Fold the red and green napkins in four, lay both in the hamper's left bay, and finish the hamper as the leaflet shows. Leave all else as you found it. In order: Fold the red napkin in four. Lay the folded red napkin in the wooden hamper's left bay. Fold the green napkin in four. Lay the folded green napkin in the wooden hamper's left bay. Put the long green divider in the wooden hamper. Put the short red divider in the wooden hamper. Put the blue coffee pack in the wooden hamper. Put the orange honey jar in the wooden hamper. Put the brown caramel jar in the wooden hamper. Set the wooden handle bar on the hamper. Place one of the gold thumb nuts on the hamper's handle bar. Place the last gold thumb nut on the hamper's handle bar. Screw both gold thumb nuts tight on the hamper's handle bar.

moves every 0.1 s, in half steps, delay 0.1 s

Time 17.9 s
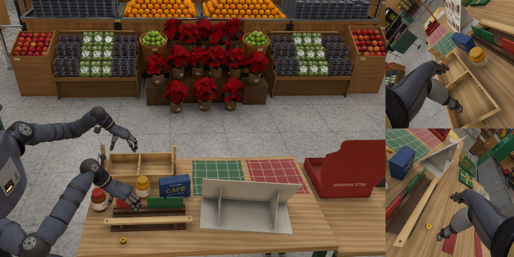C534 R433750489500600500600500498096t515488623i521606624m504606625r487607622l472604602e377729420 L414756587500600500400500502096t515512623i521394624m504394625r487393622l472396602e340757628

hold
R500496500 L500496500
R500488500e500488500 L500488500e500488500
R500474500e500474500 L500474500e500474500
R499462499e500462500 L500462500e500462500
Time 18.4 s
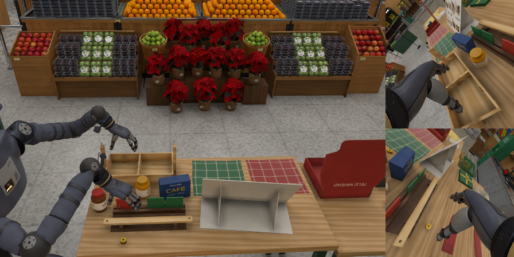C534 R433748489500600500600500498096t515488623i521606624m504606625r487607622l472604602e377728420 L414754587500600500400500502096t515512623i521394624m504394625r487393622l472396602e340756628

R499454499e500456500 L497454500e503456500
R500448500e501454501 L499448499e506454500
R500456500e501458501 L500454500e503458500
R500460500e500460500 L500460500e500462500
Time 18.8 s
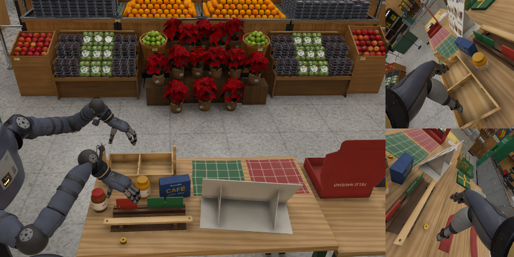C534 R433737489500600500600500498096t515488623i521606624m504606625r487607622l472604602e377716420 L414743587500600500400500502096t515512623i521394624m504394625r487393622l472396602e341745628

R500460500e500462500 L500462500e500462500
R500460500e500462500 L500462500e500462500
R499464501e500462500 L500464500e499462499
R500462500e499460499 L500460500e499460499
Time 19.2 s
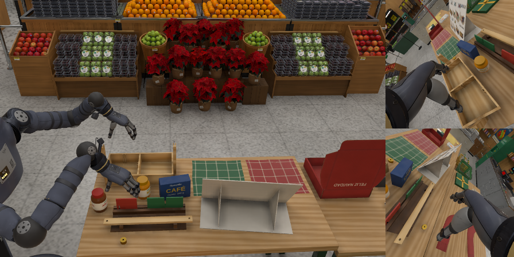C534 R433730489500600500600500498096t515488623i521606624m504606625r487607622l472604602e377710420 L414736587500600500400500502096t515512623i521394624m504394625r487393622l472396602e341739628

R499456499e500456500 L499454499e500456500
R499454499e500456500 L499456499e500456500
R500458500e500458500 L500458500e499458501
R500460500e500458500 L500458500e500458500
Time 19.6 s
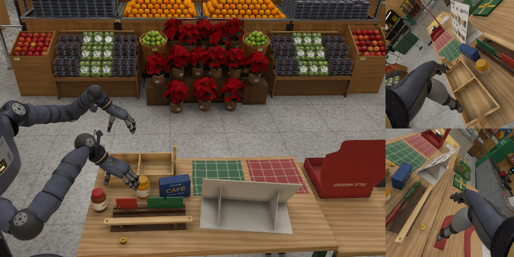C534 R433720489500600500600500498096t515488623i521606624m504606625r487607622l472604602e377701420 L414727587500600500400500502096t515512623i521394624m504394625r487393622l472396602e341730628

R500460500e500458500 L500458500e500458500
R500456500e500458500 L500458500e500458500
R500458500e500458500 L500460500e500460500
R500464500e500462500 L499464499e497462500
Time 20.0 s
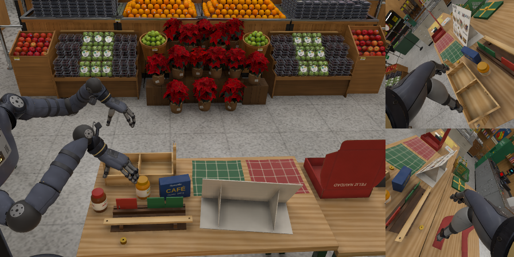C534 R433711489500600500600500498096t515488623i521606624m504606625r487607622l472604602e377692420 L414718587500600500400500502096t515512623i521394624m504394625r487393622l472396602e341721628

R499476499e499470499 L499474499e493468501
R499488499 L500488500e493482501
hold
hold
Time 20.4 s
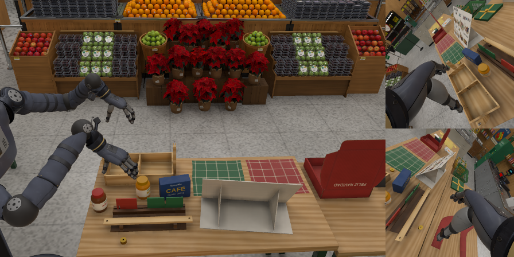C534 R433707489500600500600500498096t515488623i521606624m504606625r487607622l472604602e376686420 L414714587500600500400500502096t515512623i521394624m504394625r487393622l472396602e340714628

hold
hold
hold
R499500501
R497502506504500501500
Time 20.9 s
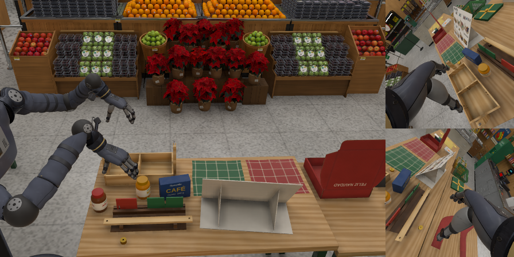C534 R433707489500600500600500498096t515488623i521606624m504606625r487607622l472604602e376686420 L414714587500600500400500502096t515512623i521394624m504394625r487393622l472396602e340714628

R494506511511502506500
R490508516517504508500e497508494
R486510520524504510500e494510489
R483510526531504514500e493514487
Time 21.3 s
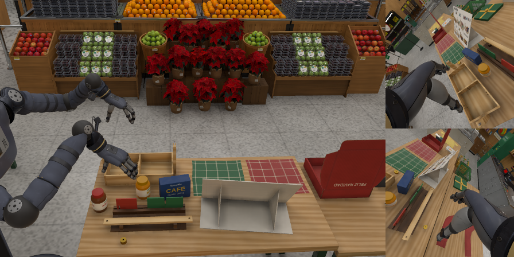C534 R432708492496600507600504497096t515488623i521606624m504606625r487607622l472604602e376687420 L414714587500600500400500502096t515512623i521394624m504394625r487393622l472396602e340714628

R479510533538508518500e491518486
R475508537543510522500e491518486
R471502541547512527500e490520485
R468494541553516532500e487524482
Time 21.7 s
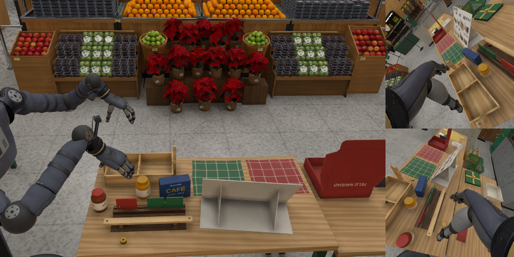C534 R427710499485593534598518494096t515488623i521606624m504606625r487607622l472604602e375690417 L414714587500600500400500502096t515512623i521394624m504394625r487393622l472396602e340714628

R465488544560518539500e484526479
R465476541563522545500e484528482
R466464537565524551500e481530479
R469454531570528558500e479532476
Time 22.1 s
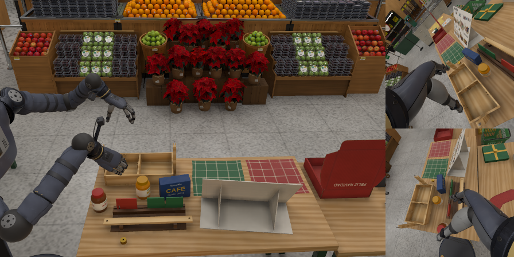C534 R419707510470564571588547495096t515488623i521606624m504606625r487607622l472604602e372696413 L414713587500600500400500502096t515512623i521394624m504394625r487393622l472396602e340714628

R476442521571530567500e476532473
R485430510573530575500e474532475
R494422494574530582500e472534475
R507420479575530589500e467534473
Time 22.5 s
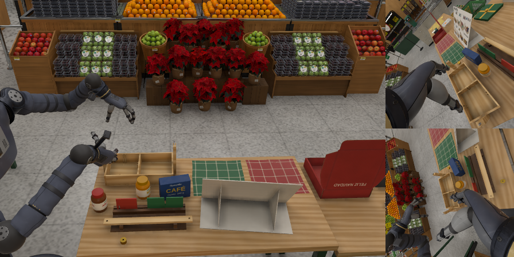C534 R414692516472504596557581513096t515488623i521606624m504606625r487607622l472604602e367702408 L414714587500600500400500502096t515512623i521394624m504394625r487393622l472396602e340714628

R520418463578528594500e467532473
R531418452580526599500e467530476
R541422442583522601500e469526478
R551430435585520601500e472522480
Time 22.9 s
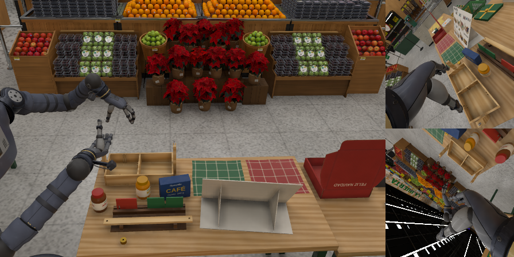C534 R419673509512445582503583556096t515488623i521606624m504606625r487607622l472604602e360709403 L414714587500600500400500502096t515512623i521394624m504394625r487393622l472396602e340714628

R556444432583518598500e477520486
R556460432578516591500e482516490
R553476437573516583500e487510493
R549490442567518575500
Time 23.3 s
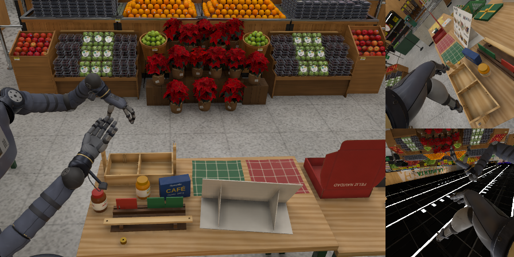C534 R433660493568437538471525592096t515488623i521606624m504606625r487607622l472604602e355712399 L414713587500600500400500502096t515512623i521394624m504394625r487393622l472396602e340714628

R544500447561518569500
R535512453556518566500e500496497
R528522457550520563500e501496499
R518534462546520562500e503494500
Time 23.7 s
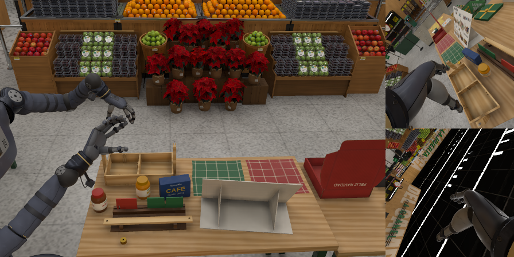C534 R443661480596473505486468594096t515488623i521606624m504606625r487607622l472604602e354711398 L414714587500600500400500502096t515512623i521394624m504394625r487393622l472396602e340714628

R510544462546520562500e500490494
R501554462544520563500e499488493
R493562462546520565500e497488492
R481566462546522565500e494488486
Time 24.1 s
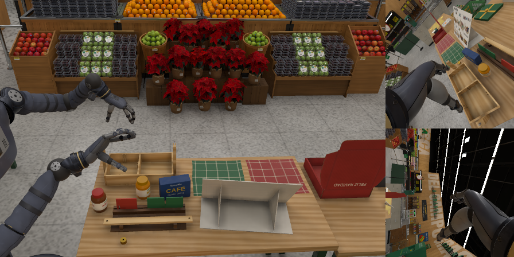C534 R446672471597521490521440577096t515488623i521606624m504606625r487607622l472604602e354709397 L414713587500600500400500502096t515512623i521394624m504394625r487393622l472396602e340714628

R471568463543522565500e494490489
R463566466540524562500e493490487
R455564469536524561500e493488487
R446560472533524558500e491488486
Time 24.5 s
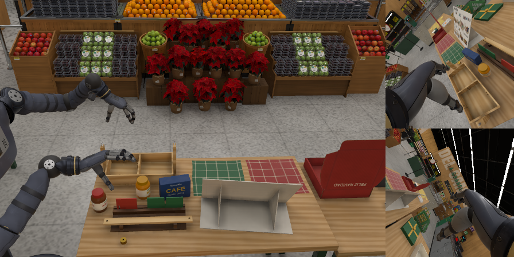C534 R440688464575566490561438549096t515488623i521606624m504606625r487607622l472604602e353707394 L414713587500600500400500502096t515512623i521394624m504394625r487393622l472396602e340714628

R440556475526526554500e493488487
R440550478522526549500e496492493
R440542481517524545500e496492493
R442536479513522541500e494492492
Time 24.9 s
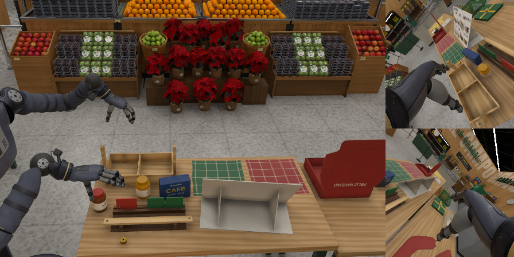C534 R426702458542591496589460524096t515488623i521606624m504606625r487607622l472604602e351705391 L414713587500600500400500502096t515512623i521394624m504394625r487393622l472396602e340714628

R446530481507520535500e497494494
R449524483506516531500e497494494
R455518486504514527500e497494494
R462516488503514523500e497494494
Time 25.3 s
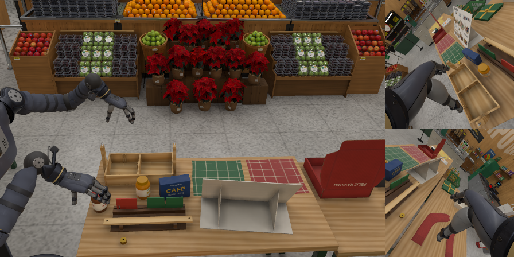C534 R413709454516599499598484508096t515488623i521606624m504606625r487607622l472604602e350704390 L414713587500600500400500502096t515512623i521394624m504394625r487393622l472396602e340714628

R469512489502512518500
R476508490500508514500
R483504494500504508500
R491502497499502504500
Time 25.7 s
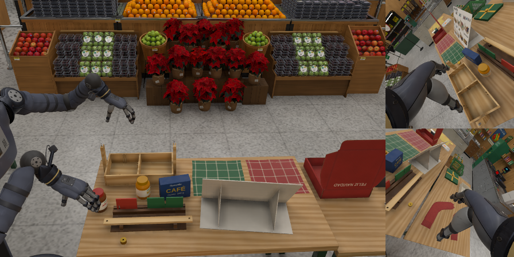C534 R406712452502600500600498499096t515488623i521606624m504606625r487607622l472604602e349703389 L414713587500600500400500502096t515512623i521394624m504394625r487393622l472396602e340714628

hold
hold
hold
hold
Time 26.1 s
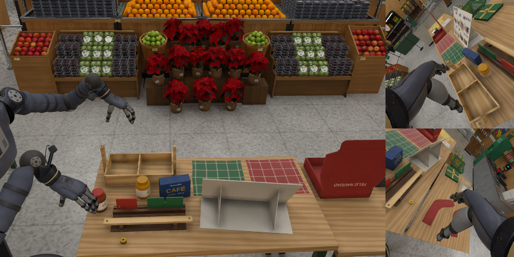C534 R405712452500600500600500498096t515488623i521606624m504606625r487607622l472604602e349703389 L414713587500600500400500502096t515512623i521394624m504394625r487393622l472396602e340714628

Li501500500r500513502l500503502
Li502500500m501500500r501546492l502524507
Lm502500500r502562468l506556494
Li502500500r502551450l507562465
Lr501521456l504540454
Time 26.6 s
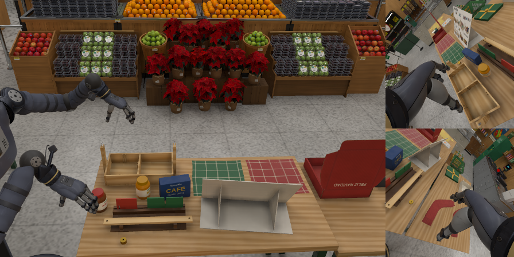C534 R405712452500600500600500498096t515488623i521606624m504606625r487607622l472604602e349703389 L414713587500600500400500502096t515512623i523395624m505394625r488438614l474422609e340714628

Lr501505477l502511463
Ll501500487
Lr501500498l500499496
Lr500500498l500499498
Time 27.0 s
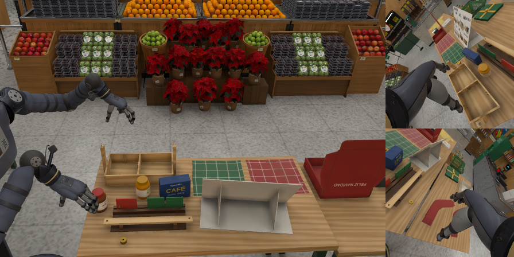C534 R405712452500600500600500498096t515488623i521606624m504606625r487607622l472604602e349703389 L414713587500600500400500502096t515512623i524395624m506394625r490460570l479462562e340714628

Ri501500500r500487501l500497502 Lr500500498
Ri502500500m501500500r500460494l502476507 Lr500500498
Rm502500500r502439468l506444494 Lr500500498
Ri502500500m502500500r503448451l507438465 Lr500500498
Rr502474452l505460454
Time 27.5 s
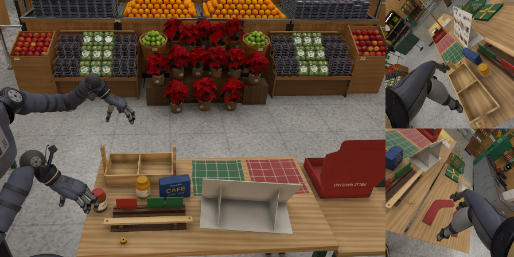C534 R405712452500600500600500498096t515488623i523605624m505606625r487566615l474578609e349703389 L414713587500600500400500502096t515512623i524395624m506394625r490460568l478461560e340714628

Rr501494473l502489463
Rr500500490l500500487
Rl501500497
Rr500500499l501500498 B500500502
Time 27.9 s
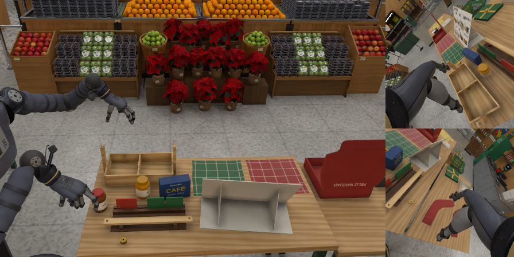C534 R405712452500600500600500498096t515488623i524605624m506606625r490540567l479538562e349703389 L414713587500600500400500502096t515512623i524395624m506394625r490460566l478461560e340714628

Rl501500498 B500500507
B500500514
Rl500501499 B500500521
B500500527
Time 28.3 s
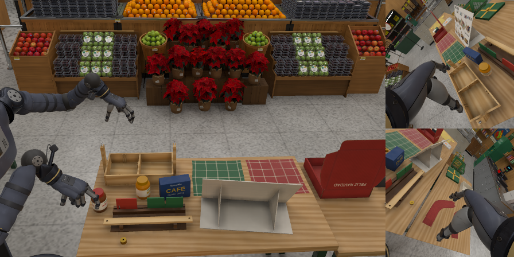C534 R406712455500600500600500501096t515488623i524605624m506606625r490540566l479538561e353703391 L412713590500600500400500499096t515512623i524395624m506394625r490460566l478461560e336714630

R500500503 L499500504 B500500534
B500500540
B500500545
B500500550
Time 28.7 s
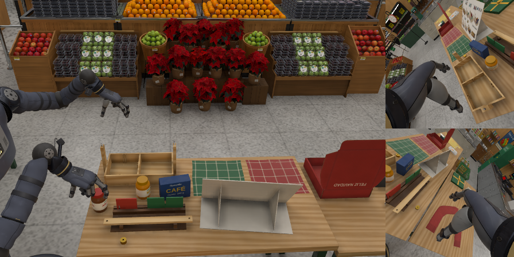C534 R410712466500600500600500510096t515488623i524605624m506606625r490540566l479539560e362703397 L404713602500600500400500490096t515512623i524395624m506394625r490460566l478461560e326714634

B500500556
B500500561
R500498503 B500500565
L497500500 B500500569
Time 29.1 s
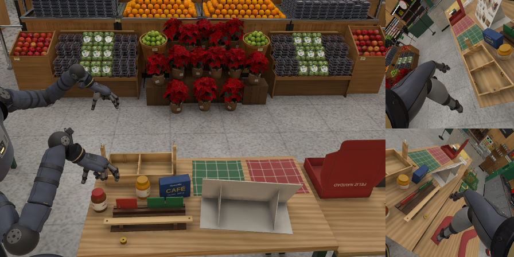C534 R416712487500600500597500526096t515488623i524605624m506606625r490540566l479539560e379703411 L387713620500600500403500474096t515512623i524395624m506394625r490460566l478461560e305714639

R499500501 L497500500 B500500574
B500500577
B500500580
L499500501 B500500582
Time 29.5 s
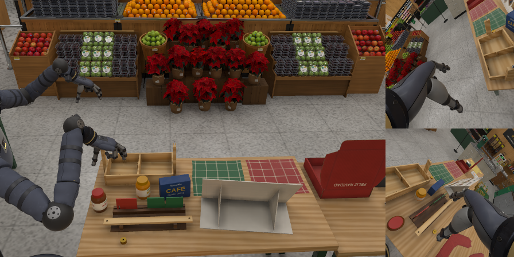C534 R417712516500600500589500546096t515488623i524605624m506606625r490540566l479539560e398703435 L360713640500600500411500454096t515512623i524395624m506394625r490460566l478461560e275714640

B500500584
B500500585
B500500586
B500500586
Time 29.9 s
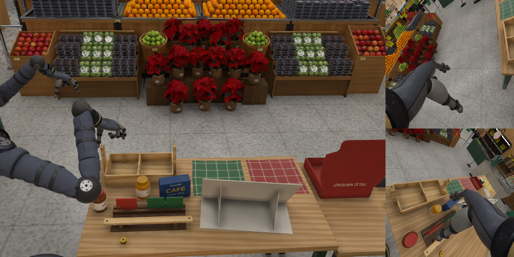C534 R410712549500600500575500566096t515488623i524605624m506606625r490540566l479539560e412703465 L325714655500600500425500434096t515512623i524395624m506394625r490460566l478461560e243714634

B500500586
B500500586
B500500585
B500500583
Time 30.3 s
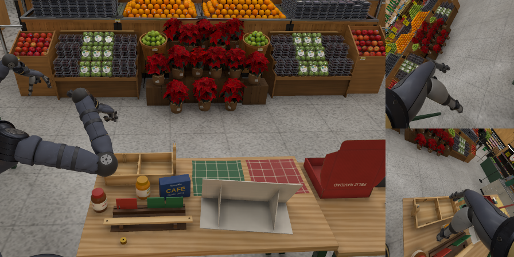C534 R396712580500600500555500583096t515488623i524605624m506606625r490540566l479539560e419703499 L286714660500600500445500417096t515512623i524395624m506394625r490460566l478461560e212714619

B500500581
B500500579
B500500575
B500500571
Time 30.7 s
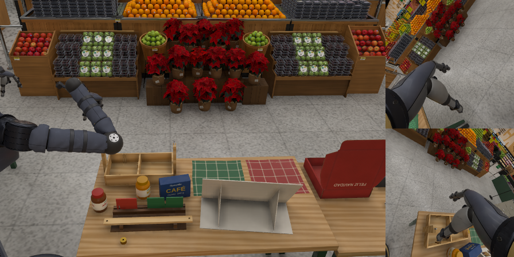C534 R375712605500600500534500594096t515488623i524605624m506606625r490540566l479539560e417703532 L249714656500600500466500406096t515512623i524395624m506394625r490460566l478461560e187714599

B500500567
B500500563
B500500558
B500500553
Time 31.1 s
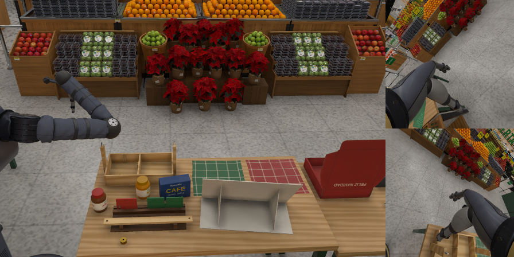C534 R353712621500600500514500599096t515488623i524605624m506606625r490540566l479539560e409703558 L220714646500600500486500401096t515512623i524395624m506394625r490460566l478461560e171714577

R501500499 B500500547
L503500500 B500500542
B500500536
L503498500 B500500530
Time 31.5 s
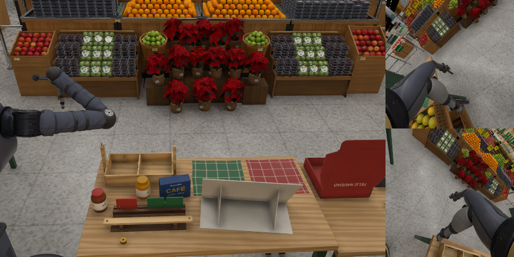C534 R336712630501600500500500600096t515488623i524605624m506606625r490540566l479539560e401703576 L200714635500600500500500400096t515512623i524395624m506394625r490460566l478461560e162714560

R503500500 B500500523
B500500516
R504500499 L504500501 B500500510
hold
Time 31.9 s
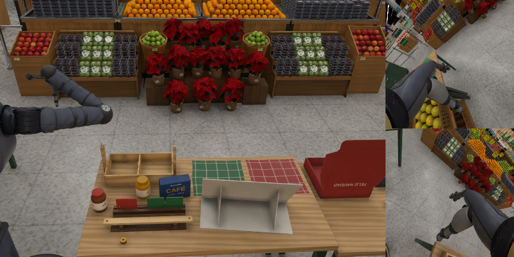C534 R327712633501600500492500600096t515488623i524605624m506606625r490540566l479539560e395703584 L191713629500600500508500400096t515512623i524395624m506394625r490460566l478461560e158714552

B505500501
B513500499
B522500499
L497504509 B531500499
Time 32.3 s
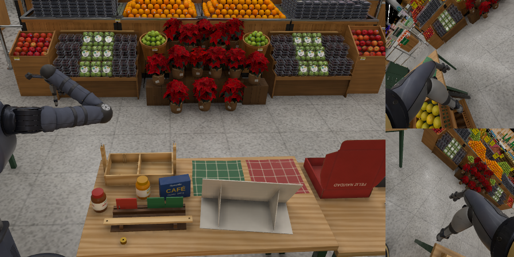C534 R327712635500600501491500600096t515488623i524605624m506606625r490540566l479539560e395703587 L191713630500600500509500400096t515512623i524395624m506394625r490460566l478461560e158714553

B539500499
B547500499
B553500499
B558500499
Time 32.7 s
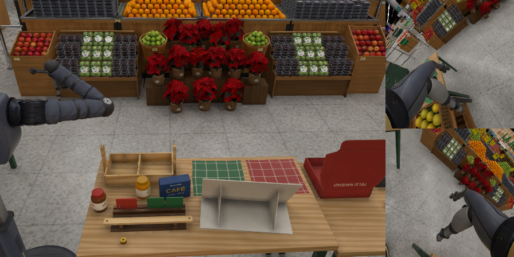C534 R325712654500600500492500600096t515488623i524605624m506606625r490540566l479539560e393703609 L189713649500600500508500400096t515512623i524395624m506394625r490460566l478461560e156714575

B563500499
B567500499
B570500499
B571500499
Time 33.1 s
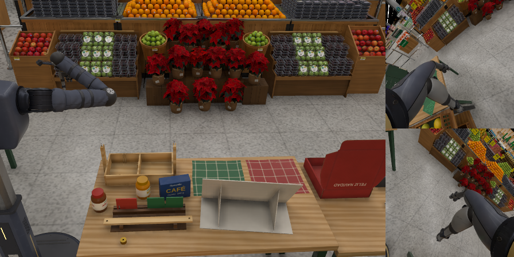C534 R323712682500600500492500600096t515488623i524605624m506606625r490540566l479539560e391703636 L187713677500600500508500400096t515512623i524395624m506394625r490460566l478461560e154714604

B571500499
B570500499
B569500499
B565500499
